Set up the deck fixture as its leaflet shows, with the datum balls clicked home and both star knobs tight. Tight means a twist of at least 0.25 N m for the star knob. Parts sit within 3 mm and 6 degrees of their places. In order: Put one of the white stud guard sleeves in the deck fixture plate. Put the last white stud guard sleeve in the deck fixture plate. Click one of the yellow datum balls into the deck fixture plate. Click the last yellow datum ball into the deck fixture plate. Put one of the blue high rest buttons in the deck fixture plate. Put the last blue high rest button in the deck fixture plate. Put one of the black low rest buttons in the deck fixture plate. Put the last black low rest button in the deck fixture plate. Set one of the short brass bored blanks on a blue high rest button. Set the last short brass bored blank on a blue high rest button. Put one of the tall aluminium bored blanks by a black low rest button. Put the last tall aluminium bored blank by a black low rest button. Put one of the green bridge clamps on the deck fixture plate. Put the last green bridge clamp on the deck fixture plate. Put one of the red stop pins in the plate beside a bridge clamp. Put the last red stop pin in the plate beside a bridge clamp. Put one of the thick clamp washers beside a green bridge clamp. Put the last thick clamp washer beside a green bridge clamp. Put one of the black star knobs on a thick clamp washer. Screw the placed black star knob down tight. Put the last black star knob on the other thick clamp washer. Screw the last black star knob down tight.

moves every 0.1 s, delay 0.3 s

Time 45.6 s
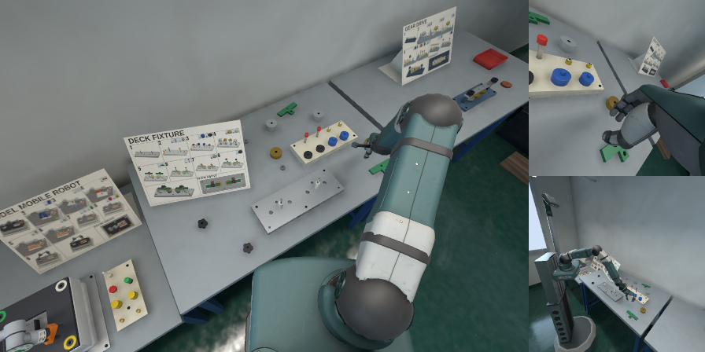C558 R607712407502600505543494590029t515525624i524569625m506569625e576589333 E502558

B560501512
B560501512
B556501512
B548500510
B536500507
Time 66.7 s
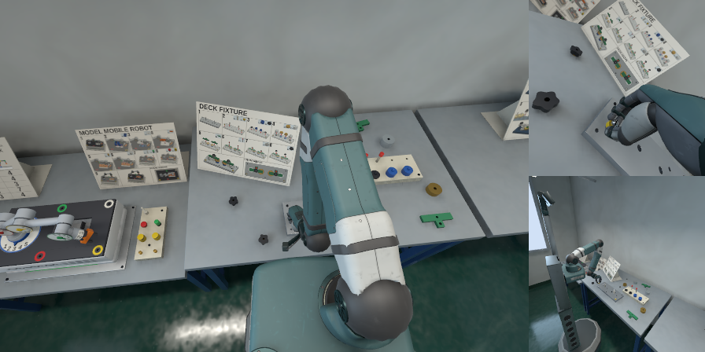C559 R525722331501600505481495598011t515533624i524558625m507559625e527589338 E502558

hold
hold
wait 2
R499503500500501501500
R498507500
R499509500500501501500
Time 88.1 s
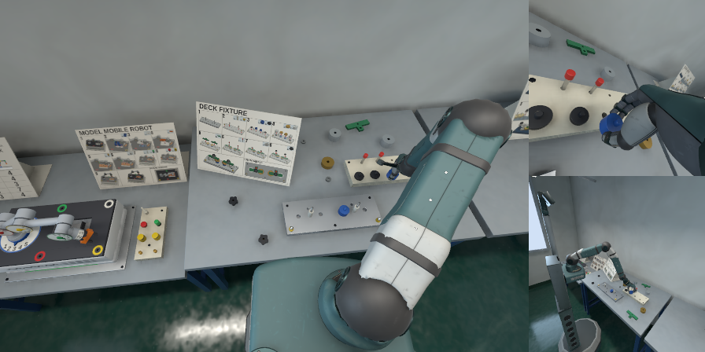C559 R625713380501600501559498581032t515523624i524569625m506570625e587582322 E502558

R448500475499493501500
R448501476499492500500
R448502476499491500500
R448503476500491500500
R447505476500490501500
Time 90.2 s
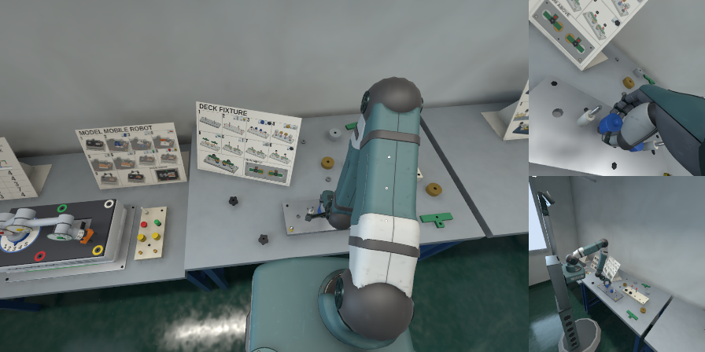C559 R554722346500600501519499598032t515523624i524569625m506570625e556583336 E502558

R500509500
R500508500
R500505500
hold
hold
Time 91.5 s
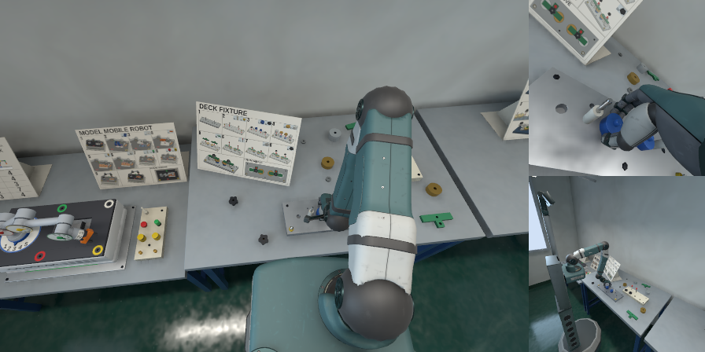C559 R554729347499600500520501598037t515520625i524571625m506572625e556590338 E502558

R500498500t500499500i500502500m500502500
R501491500
R503483502500501500500t500496500i500504500m500504500
R513480509500503500500t500497500
R525482517500506500500
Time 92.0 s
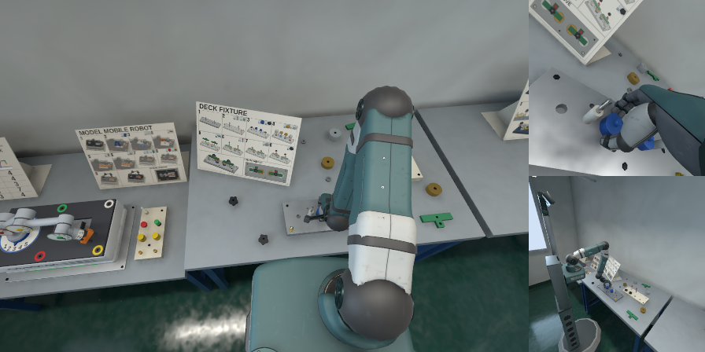C559 R554728347499600500520501598045t515517624i524576625m506577625e556590338 E502558

R535485524501508500500i500501500
R540487527501509500500
R542489528500508499500
R543491529500507499500
R544493529501507499500
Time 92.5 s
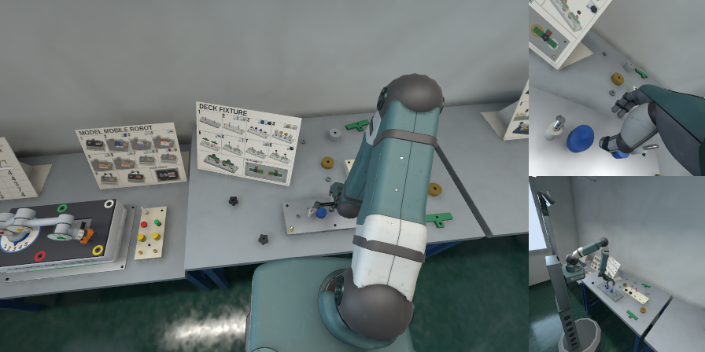C559 R565719355499600501530500595051t515514624i524580625m506580625e562579332 E502558

R544493529501507499500
R544495528501506499500
R544496528501506499500
R543498529501506499500
R543499529500505500500
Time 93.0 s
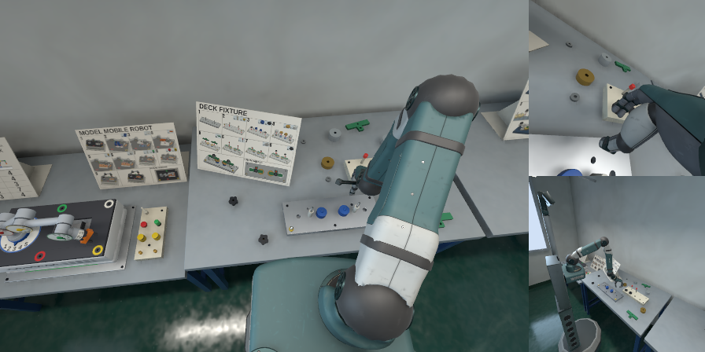C559 R588715370500600501543499590051t515514624i524580625m506580625e572576327 E502558

R542502527500504499500
R539504525501504499500
R529508519
R519510511501502499500
R509507505
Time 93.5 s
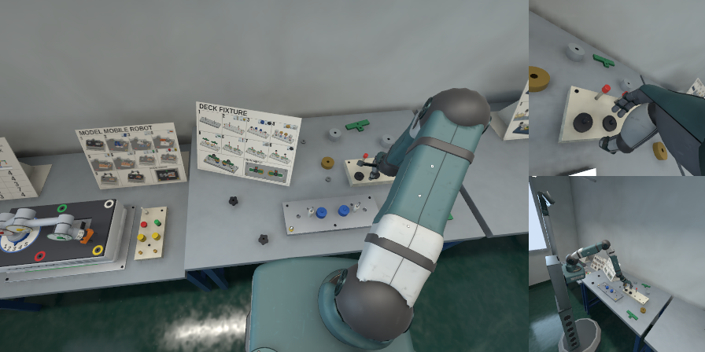C559 R611715385501600501551498586051t515514624i524580625m506580625e580581326 E502558

hold
hold
hold
hold
R499506500
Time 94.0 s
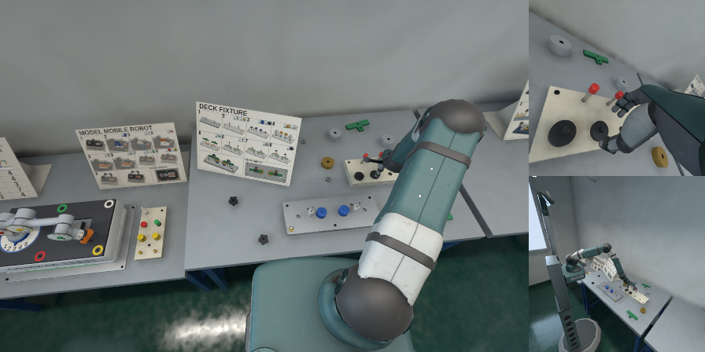C559 R618718390501600502553497585051t515514624i524580625m506580625e583588327 E502558

R499513500
R499519500
R499520500t500505500i500495500m500495500
R500516500
R500511500t500505500i500495500m500495500
R500506500t500504500i500495500m500495500
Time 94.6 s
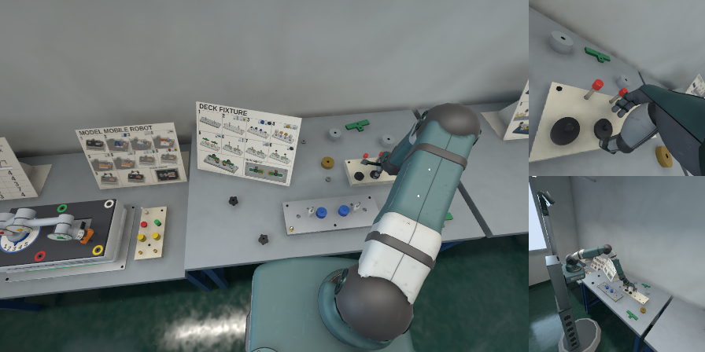C559 R618723390501600502553497585051t515514624i524580625m506580625e584592328 E502558

Rt500504500i500495500m500495500
Rt500504500i500495500m500495500
Rt500505500i500495500m500495500
Rt500501500i499500500m500499500
Rt501511498i499496499m500496498
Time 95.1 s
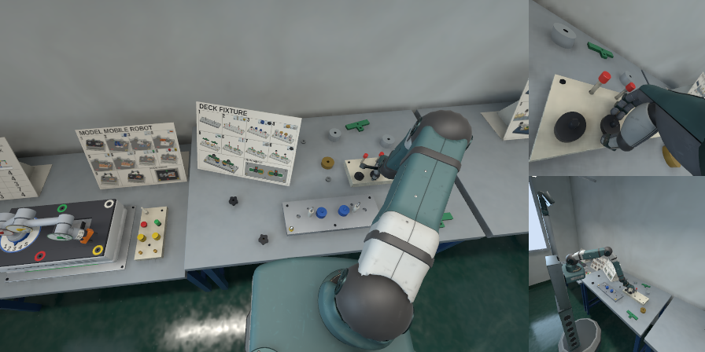C559 R618728390501600502553497585038t515519625i524572625m506572625e585597329 E502558

Rt502522494i499491497m500491496
Rt503530491i499487497m499487495
R500499500
R500491500t502528491i498486496m500486495
R499483498
R494478487i498485496
R488479474
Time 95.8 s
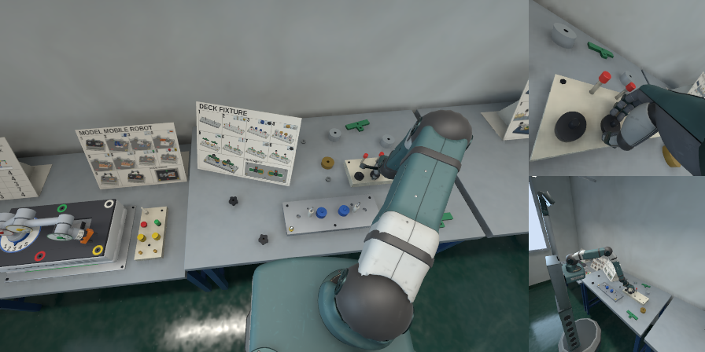C559 R618727390501600502553497585032t516523624i524570625m506570625e585597329 E502558

R483484463500501500500
R480490455
R479496452499501500500
R478500452499502501500
R479505454
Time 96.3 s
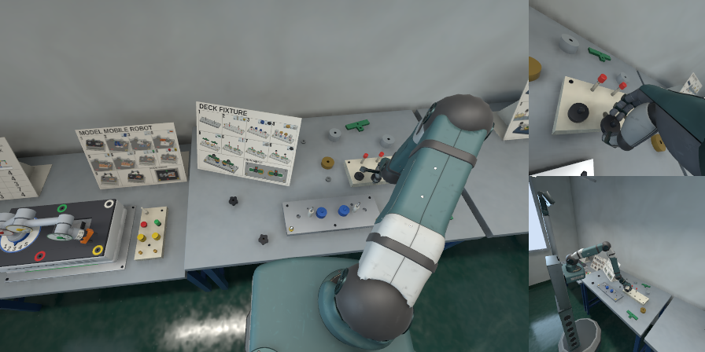C559 R612718378502600503553497584032t515523624i524569625m507570625e583584325 E502558

R480510457500502500500
R486513468
R492514481
R497510492
hold
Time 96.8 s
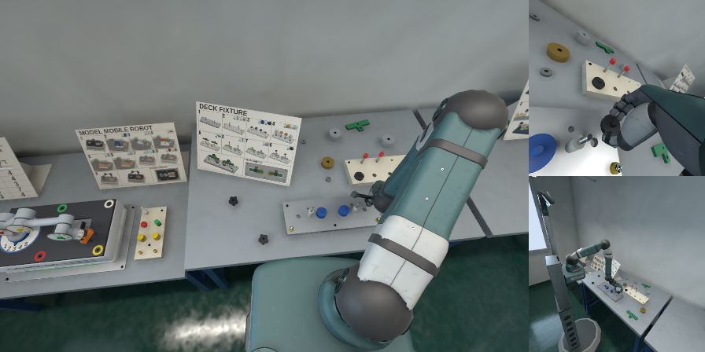C559 R600720354502600503556497583032t515523624i524569625m507570625e584580322 E502558

hold
R500499500
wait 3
R500504500499501502500
R500508500499502503500
R500510500500502502500
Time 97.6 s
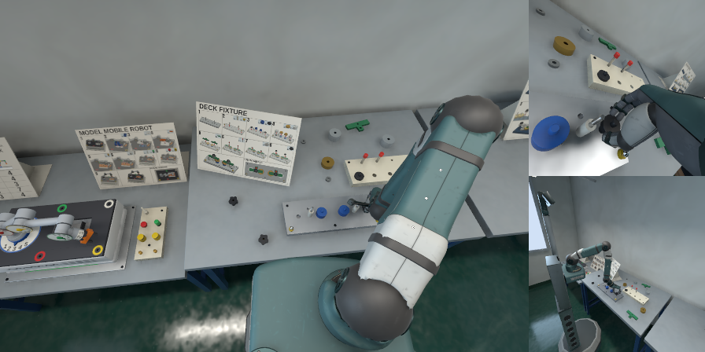C559 R599723350502600502556497583032t515523624i524569625m507570625e585583323 E502558

R500510500
R500510500
R500509500
hold
R500501500
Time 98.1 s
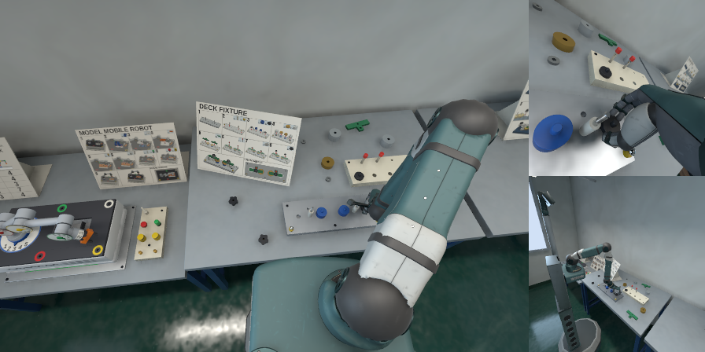C559 R599727350499600502558499581032t515523624i524569625m507570625e586587324 E502558

Rt504528491m499486495
hold
Rt503521494i498489497m499489496
Rt500507499i499496499m500496499
Rt499499500i500501500m501501500
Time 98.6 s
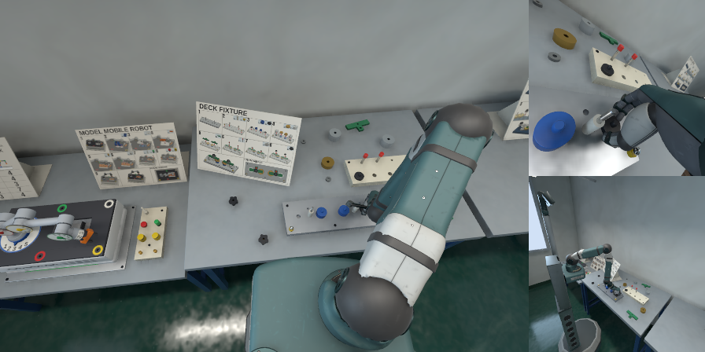C559 R599730351499600502558499581032t515523624i524569625m507569625e587589325 E502558

Rt499497500i500503500m501504500
Rt500496500i500505500m500505500
Rm500504500
Rm500502500
Rm500501500
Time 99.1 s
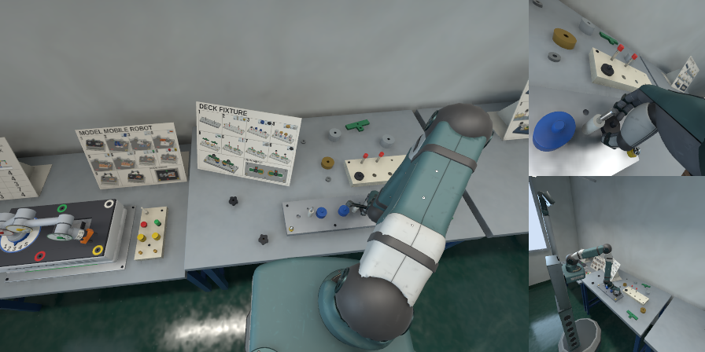C559 R599730351499600502558499581036t515520624i524571625m507571625e587589325 E502558

R500498500t500498500i500503500m500503500
R501490502
R501480508500499500500t500496500i500505500m500505500
R501474523500496500500
R500474537500494499500
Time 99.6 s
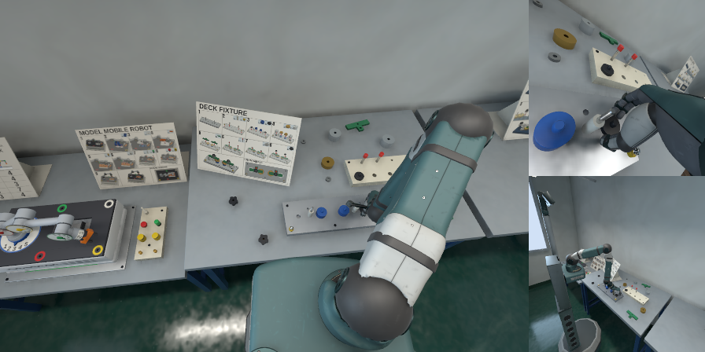C559 R599729350499600502558499581045t515517624i524576625m507576625e586589325 E502558

R501478548500493499500
R501483553500493499500
R501489554500494499500
R500495551501495499500
R500504538501496499500
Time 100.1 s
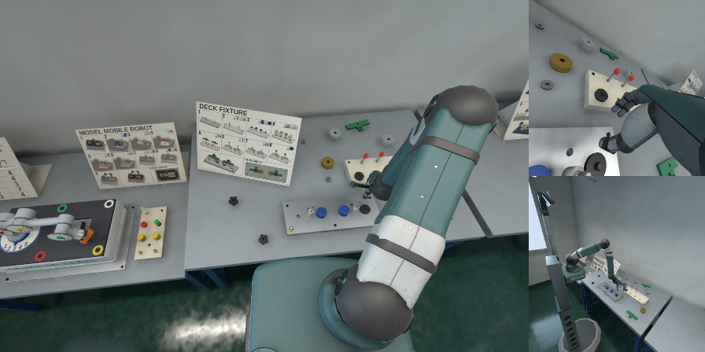C559 R600717368500600502551498586052t515513624i524580625m507580625e580579324 E502558

R499511524
R499508511500499500500
R499503503
hold
hold
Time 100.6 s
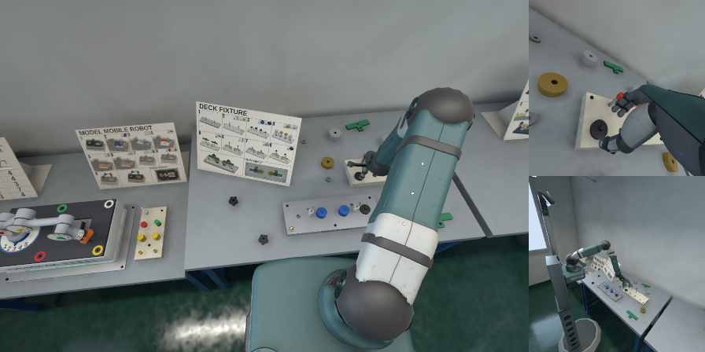C559 R601718388501600502544498590052t515513624i524580625m507580625e576584329 E502558

hold
R500507500
R499513500
R499518500
R499519500t500506500i499495500m500495500
R500516499
